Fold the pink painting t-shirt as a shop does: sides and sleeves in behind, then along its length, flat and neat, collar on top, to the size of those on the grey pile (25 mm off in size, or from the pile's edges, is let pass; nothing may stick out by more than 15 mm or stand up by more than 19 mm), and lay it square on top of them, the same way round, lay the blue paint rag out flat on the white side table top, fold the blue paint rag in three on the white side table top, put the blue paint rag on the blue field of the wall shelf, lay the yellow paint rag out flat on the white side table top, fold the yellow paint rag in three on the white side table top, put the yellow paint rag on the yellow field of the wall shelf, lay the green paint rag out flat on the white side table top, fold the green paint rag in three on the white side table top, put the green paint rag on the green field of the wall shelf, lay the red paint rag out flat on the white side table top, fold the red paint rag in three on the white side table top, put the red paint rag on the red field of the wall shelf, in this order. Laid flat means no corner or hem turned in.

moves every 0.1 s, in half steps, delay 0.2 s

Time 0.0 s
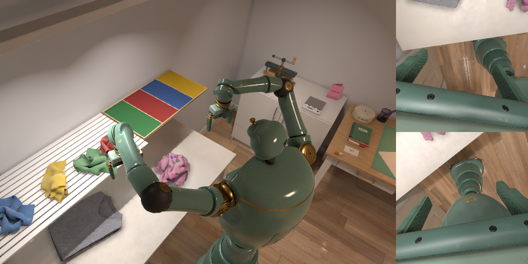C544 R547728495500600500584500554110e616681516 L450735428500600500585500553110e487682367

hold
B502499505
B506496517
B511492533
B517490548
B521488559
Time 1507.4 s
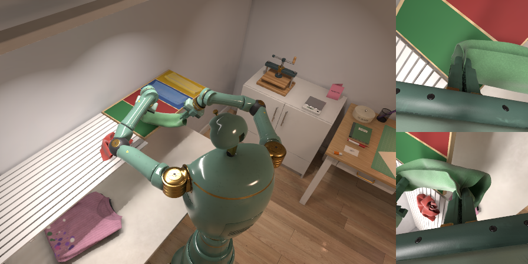C544 R497760540439579509578562493003e600736544 L445759551477587543592534481003e434741466

R422506504498522515500 L438506544506522513500
R425508504497520514500 L440506544507522512500
R425506504497520514500 L440508544507522512500
R423506505498522515500 L441506546507524512500
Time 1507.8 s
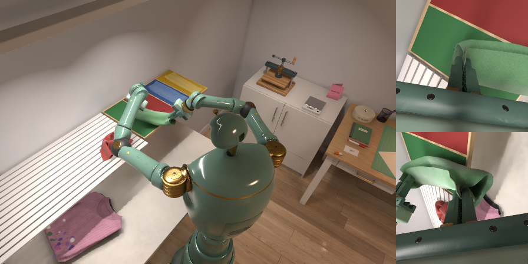C544 R482761541434574516571568481003e590738542 L433760559478584549586541469003e435743467

R422508504498522515500 L440506544507524515500
R422508504497520514500 L438506544507522515500
R424510507497518514500 L439508545506518510500
R430514513498516513500 L444512542505516508500
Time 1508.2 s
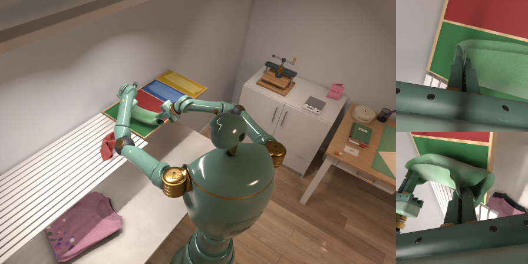C544 R465763543431568525561573469003e576741536 L419763569480580556575550456003e438745471

R450516515 L459516533504510507500
R471514514 L472514522
R489506509 L489506512
L498498504
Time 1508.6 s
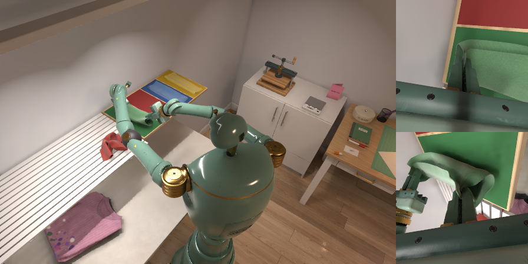C544 R452766545429564530553576463003e564743529 L408766577482578559568554450003e446741479

hold
hold
R502500499
L500502500
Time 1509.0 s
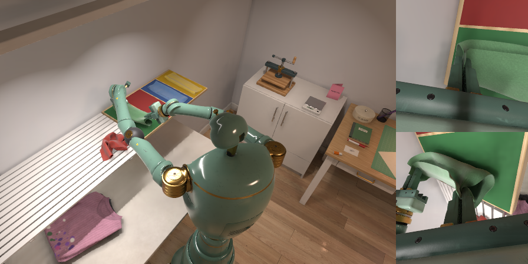C544 R451767546429563530553577464003e562744527 L407767578481578560568554450003e448739481

R502508499 L500508500
R502518499498502501500 L500516500
R502522499 L498522501501498502500
R503522501 L498522501
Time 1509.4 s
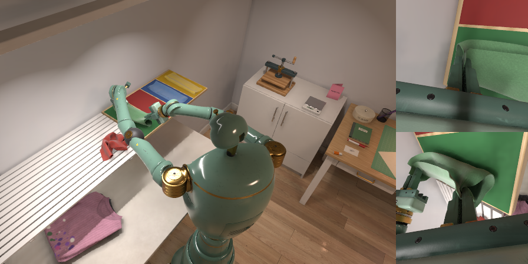C544 R451768546429563530553577463003e562744527 L407768578481578560568554450003e448740481

R504522500 L501522502
R504522500 L501520502
R502524499497500495500 L503516501
R502524499496498493500 L502514499
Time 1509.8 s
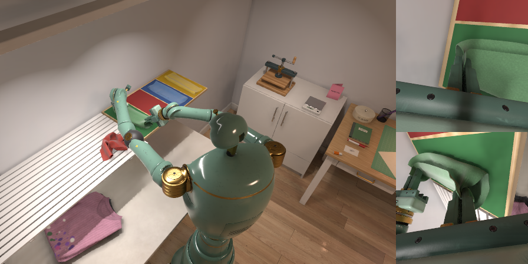C544 R451774547428563530552577463003e563748528 L407774578481578560568555451003e447743480

R501514497495498496500 L499514498
L500512500500502500500
L501506502
hold
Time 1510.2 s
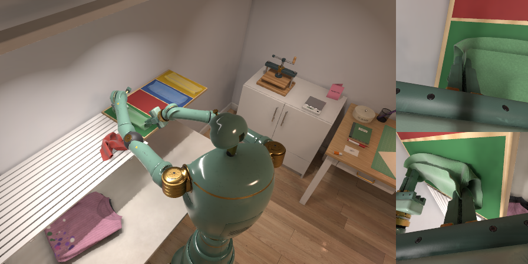C544 R451777547430566527555574461003e562749527 L407777578481578560568555451003e447745480

hold
hold
R500508500496500493500 L499504498
R498514501493500488500 L499510498501500502509
R497510499491500489500 L492506503503500505500
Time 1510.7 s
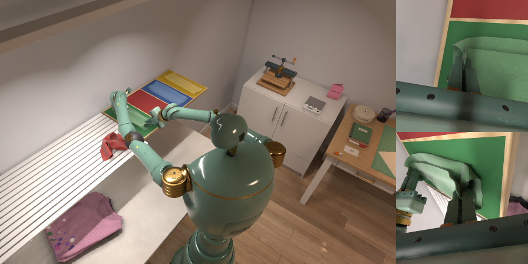C544 R451777547430566527555574461003e562749527 L407777578481578560568554450003e448745480

R499506498491500489500 L486500508506498510506
R502504499492500491500 L482496513508498514500
R502502499493500493500 L481496514511498517500
R501500497493500493500 L479496515512498519500
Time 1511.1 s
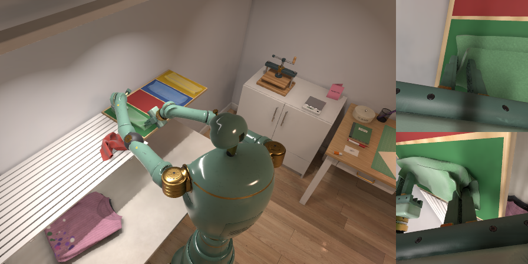C544 R450780547436573523561567457003e557747523 L405779579478576562566558452017e447746480

R501500497494498494515 L479500515511498517500
R506496494499498498509 L486502511506498510500
R512494493500500500509
R519498488 L500500500501500502500
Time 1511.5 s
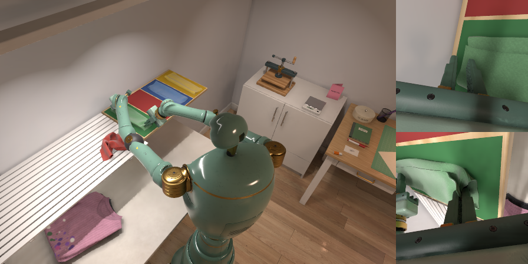C544 R451781547439577519564561454006e554746520 L401778582468567567558569458017e448748480

R523500483e529502527
R528502480500500500497
R531504478500500500495
R533504477
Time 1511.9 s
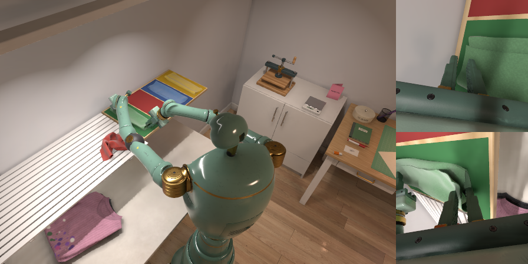C544 R454780544439577519564562454015e559747525 L400779583467566567557571459016e448748480

R533500477499500498507 L500498500
R528486480 L500482500
R522466482500500500505 L502462496500500500505
R520440483 L513438483
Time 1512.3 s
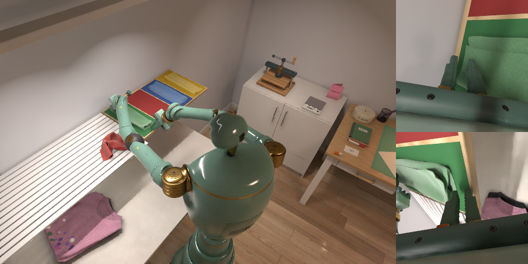C544 R462780539440577519564561454016e568747531 L400778583467566567557571459017e448748481

R520428483 L523426469
R512450485 L519448474
R503480493
hold
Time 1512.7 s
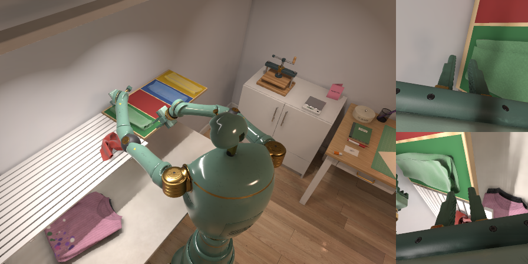C544 R466770536439577519564562454022e570742533 L403767580466566567557571459021e443747476

hold
hold
hold
hold
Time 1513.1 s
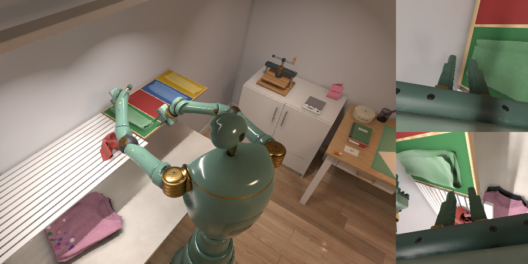C544 R466767536439577519564561454022e570741533 L403765579467566567557571459021e442746475

hold
hold
hold
hold
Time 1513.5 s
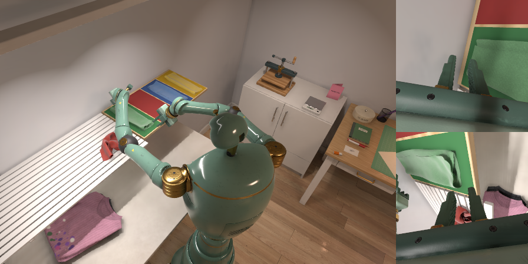C544 R466767535439577519564561454022e570741533 L404765579467566567557571459021e442746475

R502498499
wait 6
R502500499
hold
R497500499500500500485 L499500498500500500485
R475504506503502501500 L487512494
R451510509507504500500 L474524488501502497500
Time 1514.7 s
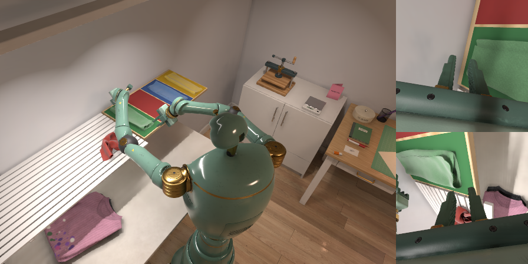C544 R466767535439577519564562454019e570741533 L404765579467566567557571459021e442746475

R440514509508506502500 L464530484500504496500
R438514510508506502500 L467528485
R440514509511504503500 L483516492502502499500
R446516508511504503500 L498508497
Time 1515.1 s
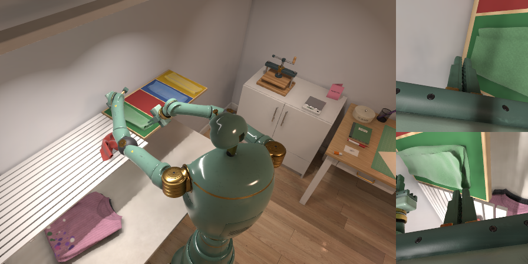C544 R455770538440576524563564455003e562741527 L397770577469567568558570457003e441748474

R465536505 L503524501500500500500
R487554501 L501546502
R500546500501502502500 L504542502
R503528501 L503526501
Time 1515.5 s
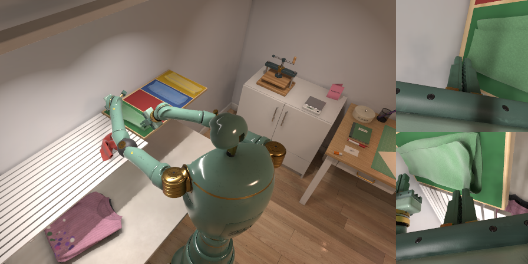C544 R446777539440575529561566457003e551742517 L396775576470566568558570458003e441750473

R502510499
R502502499 L501498497
R498468501e497476499 L499468498
R500436504 L502440503e499464506
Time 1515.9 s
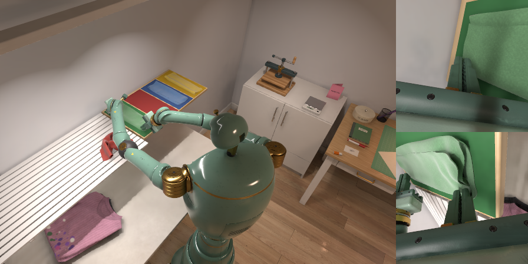C544 R446781539440574530560567457002e551746517 L397780576470566568558570458003e441753473

R518446522 L520450521
R537478545 L541478540
R545500561 L548500555
R541508559 L544504555
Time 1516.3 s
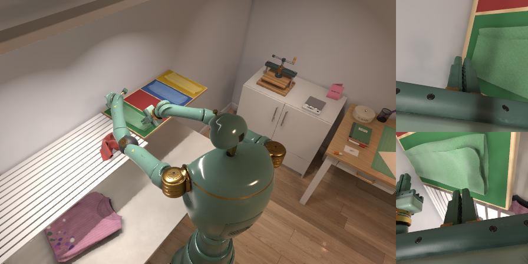C544 R448772543440574530561567457003e552740518 L399771579470566568558570457003e442747475

R526532534 L526524531
R510552505 L509542504
R501546494 L500540496
R499526498 L498524497
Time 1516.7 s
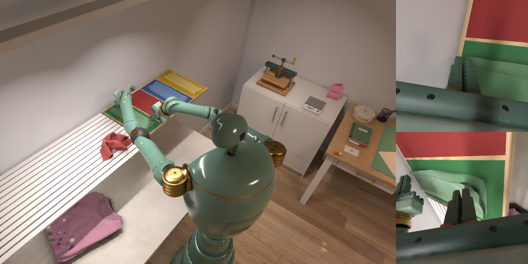C544 R456777553440574530561567457003e560743525 L407775588470567568558570457003e453743485

R503512501 L503512501
R502502499 L503498501
R499470498 L500470500
R497438499 L500446500
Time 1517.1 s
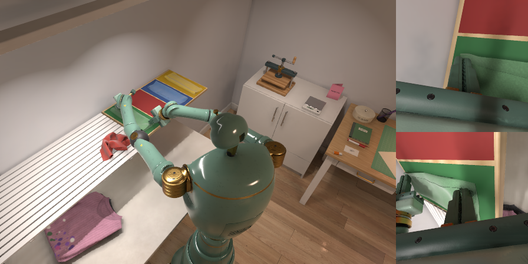C544 R456781552439574530560567457002e560747526 L407780588470566568558570458003e453747485

R499448498 L503456498
R502480496
L502496499
hold
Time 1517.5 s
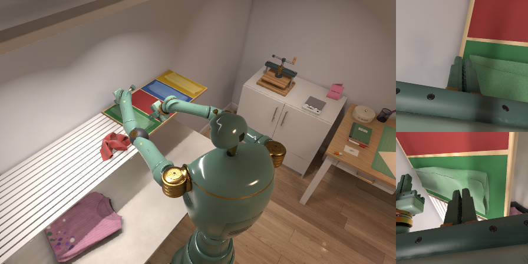C544 R455772552440574530561567457003e559743525 L407772588470567568558570457003e453743485

hold
hold
R501498497
R501498497
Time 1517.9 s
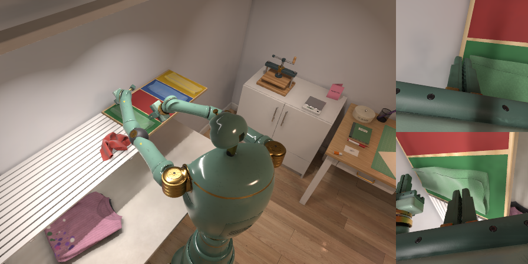C544 R455772552440574530561567457003e559742525 L407772588470567568558570457003e453743485

L500498500
hold
hold
hold
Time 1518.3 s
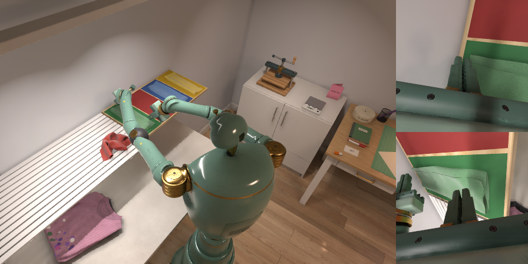C544 R455772552440574530561567457003e559742525 L407772588470567568558570457003e453743485

hold
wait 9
R511492495503494498500 L503492493500496496504
R527486490507488496505e529492524 L505482490500490493507
R545482486510482494500 L511472484500484488500
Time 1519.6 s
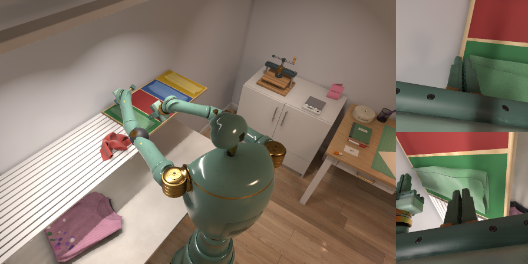C544 R456772551440574530562567458003e560742526 L407771587470567568559569458004e452743484

R557480481514476492503 L515468479498478485505
R562478478514474492500 L517464478497476483500
R562476478515474490500 L515462479498478482505
R563476480514474489500 L515466479498478482500
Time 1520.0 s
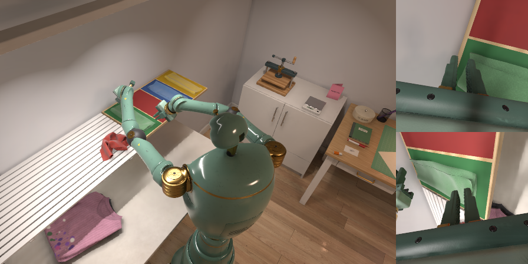C544 R465768548439574528569567473009e569741532 L409766584467570563570563466015e450742483

R565480483514472489503 L516470481497476483503
R569486490514472489500 L519474481498478485500
R573490497514474489500 L520482483498480485503
R575494503515474490500 L517492482498482485500e497492495
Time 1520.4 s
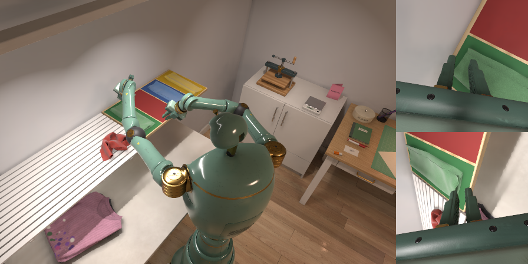C544 R481764545439576524578563499012e585739540 L413758579466576556583552480023e450738482

R580498507515472490504 L518496484499482487500
R584498509514472489500 L517498482499482487500
R585498511514472489500 L520498483499482487505
R584500509514474489500 L520498483499482487500
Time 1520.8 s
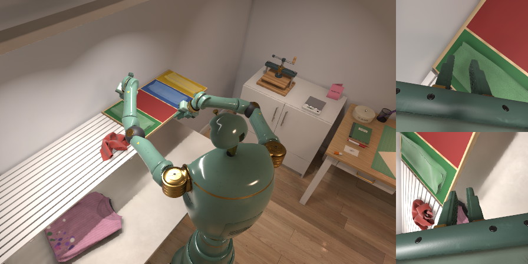C544 R496763546440577521580557519016e596739543 L416757576467579551589544490026e449738482

R585500511516474488503 L520500483499482487500
R585500511514474489500 L523498483499482487500
R585500511514474489500 L521498485498482485505
R584500514515472490500 L519500486498484485500
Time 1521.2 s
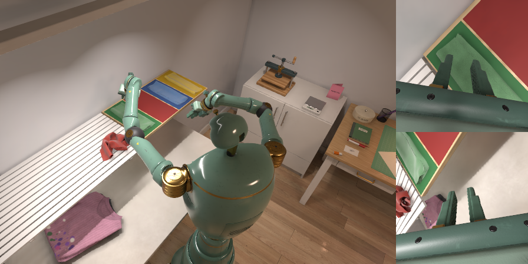C544 R517763549442580518577546543019e617740544 L421757572468583545594533505031e448738481

R584500514515472490504 L519500486497484488500
R586502513514474489500 L518500484497482488500
R583502512514474489500 L521498485499482487505
R583502512515472490500 L518498484499482487500
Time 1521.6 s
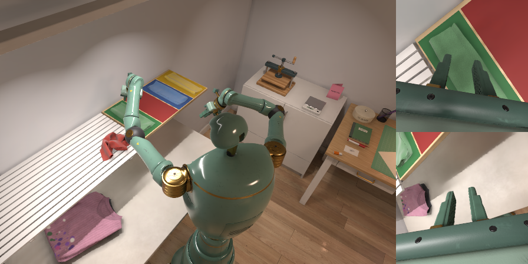C544 R533763551444581517571536561023e630741542 L425757570471587541596525515036e449738482

R583502512515474490503 L518500484499482487500
R585502511516474488500 L521500485499482487500
R584502509516474488500 L521500485499482487505
R583502512515474490500 L520498483498482485500
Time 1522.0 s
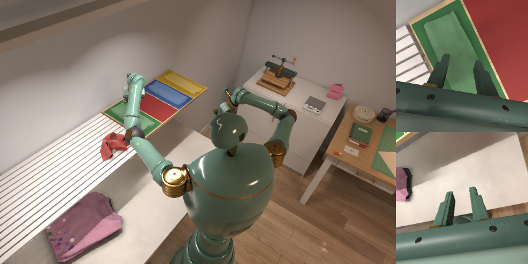C544 R551763554447583516559523577026e646742536 L429757567475590537595515529041e449739482

R583504512515472490504 L518498484496482486500
R583504512514472489500 L521498485497482488500
R578504512514476489500 L522498486499484487503
R562502509512482493500 L516498488498488489500
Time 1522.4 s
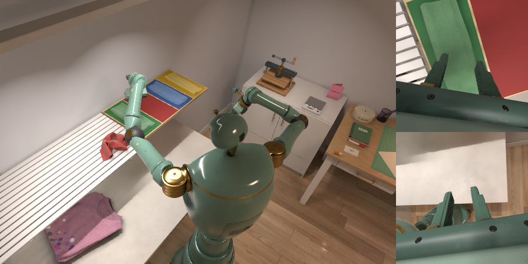C544 R569764557450585515543509590030e659743528 L434757563479593532591506542046e449738482

R543498504508486495500 L509498492499490494500
R522498501 L504500495
R507498500501498497500
L500500500501500497500
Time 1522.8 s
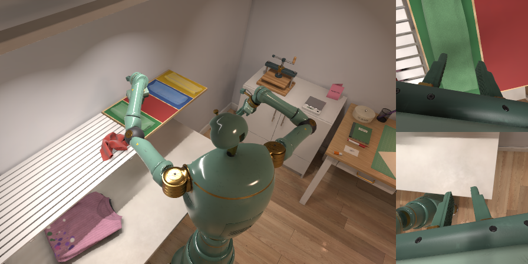C544 R582764558452586515531500595030e668742520 L437756561482594530587501549049e448738481

hold
L499498498500500500500
hold
R503490501 L499490498e498486497
R503476501e499484498 L500476500e500470496
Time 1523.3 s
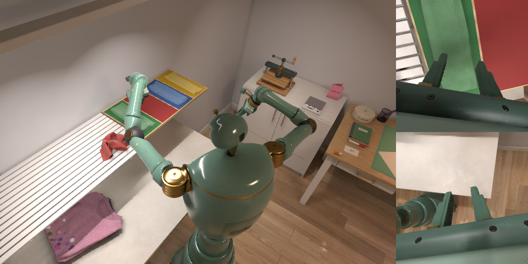C544 R582764559452587515530500595030e668742520 L437757561483594530587500550049e448738481

R501462497e497474499 L501460497e505460497
R501450497e497464499 L502450496e509454499
R501446497e497458499 L501446497e509448499
R499454498e497460499 L500456500e507454500
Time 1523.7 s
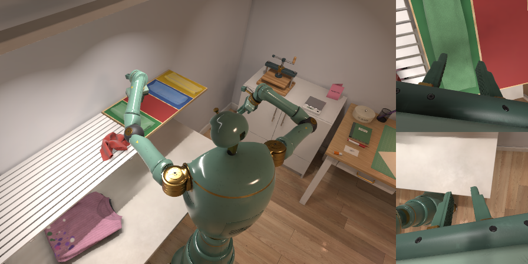C544 R582759559452587515530500595030e668739520 L437752561483594530587500550049e449733481

R500462500e499466498 L500462500e507462500
R500462500e499466498 L500462500e507462500
R500460500e501460497 L500458500e506458499
R502462499e501464497 L501462497e504462500
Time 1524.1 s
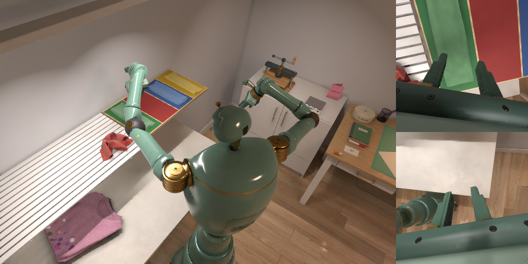C544 R582748559452587515530500595030e667728520 L437740561483594529587500549049e451720481

R502460499e499464498 L499460498e504462500
R500458500e499462498 L500460500e506460501
R497462499e499460498 L501462502e506462501
R499470498e502462496 L500468500e504466500
